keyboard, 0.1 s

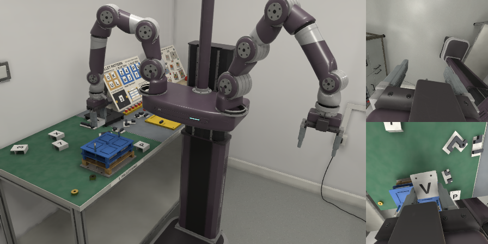R -376 651 1341, 0 100 0, 47 0 88, 52. L 458 494 883, 0 100 0, -88 0 48, 94. Base. Camera 817, 2 43 90, 100 -4 0

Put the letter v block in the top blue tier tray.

R> d12 s11 x10
